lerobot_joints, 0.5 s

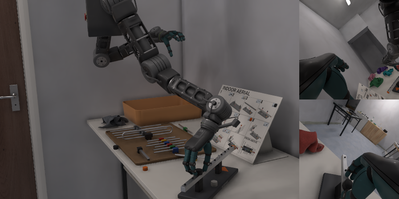R joints 24 8 68 58 -59 -80 102, 255 -670 95, -2 -2 -100, -91 -42 2, 35, tips 14 22 124, 24 72 125, 6 72 125, -10 41 65. L joints -19 26 7 135 96 -63 -58, 359 121 459, 25 -66 -71, -24 67 -70, 96, tips 15 12 123, 21 -106 124, 4 -106 125, -13 -107 122. Torso joints 617. Base. Camera -70 -1809 579, 14 97 -20, 99 -15 -4
{"right_j1.pos": 23.9, "right_j2.pos": 7.8, "right_j3.pos": 68.0, "right_j4.pos": 57.9, "right_j5.pos": -58.9, "right_j6.pos": -80.2, "right_j7.pos": 102.5, "right_grip.pos": 37, "right_thumb_x.pos": 14.3, "right_thumb_y.pos": 21.6, "right_thumb_z.pos": 124.0, "right_index_x.pos": 24.2, "right_index_y.pos": 71.5, "right_index_z.pos": 125.3, "right_middle_x.pos": 6.2, "right_middle_y.pos": 72.3, "right_middle_z.pos": 125.3, "right_ring_x.pos": -10.0, "right_ring_y.pos": 40.6, "right_ring_z.pos": 64.9, "left_j1.pos": -18.9, "left_j2.pos": 26.1, "left_j3.pos": 7.0, "left_j4.pos": 134.8, "left_j5.pos": 95.6, "left_j6.pos": -62.6, "left_j7.pos": -57.7, "left_grip.pos": 100, "left_thumb_x.pos": 15.1, "left_thumb_y.pos": 12.0, "left_thumb_z.pos": 123.1, "left_index_x.pos": 21.1, "left_index_y.pos": -105.7, "left_index_z.pos": 124.2, "left_middle_x.pos": 4.0, "left_middle_y.pos": -106.2, "left_middle_z.pos": 125.3, "left_ring_x.pos": -12.5, "left_ring_y.pos": -106.9, "left_ring_z.pos": 121.5, "t1.pos": 616.8, "forward.pos": 0.0, "left.pos": 0.0, "turn_left.pos": 0.0}

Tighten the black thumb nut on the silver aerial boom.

{"right_j1.pos": 11.5, "right_j2.pos": -0.7, "right_j3.pos": 62.4, "right_j4.pos": 76.5, "right_j5.pos": -46.5, "right_j6.pos": -63.8, "right_j7.pos": 70.2, "right_grip.pos": 37, "right_thumb_x.pos": 14.5, "right_thumb_y.pos": 21.8, "right_thumb_z.pos": 124.1, "right_index_x.pos": 24.2, "right_index_y.pos": 71.6, "right_index_z.pos": 125.3, "right_middle_x.pos": 6.2, "right_middle_y.pos": 72.3, "right_middle_z.pos": 124.8, "right_ring_x.pos": -10.0, "right_ring_y.pos": 40.3, "right_ring_z.pos": 66.0, "left_j1.pos": -19.0, "left_j2.pos": 26.1, "left_j3.pos": 7.0, "left_j4.pos": 134.8, "left_j5.pos": 95.6, "left_j6.pos": -62.6, "left_j7.pos": -57.7, "left_grip.pos": 100, "left_thumb_x.pos": 15.0, "left_thumb_y.pos": 12.0, "left_thumb_z.pos": 123.1, "left_index_x.pos": 21.1, "left_index_y.pos": -105.7, "left_index_z.pos": 124.2, "left_middle_x.pos": 4.0, "left_middle_y.pos": -106.2, "left_middle_z.pos": 125.3, "left_ring_x.pos": -12.6, "left_ring_y.pos": -106.9, "left_ring_z.pos": 121.5, "t1.pos": 616.7, "forward.pos": 0.0, "left.pos": 0.1, "turn_left.pos": 0.0}
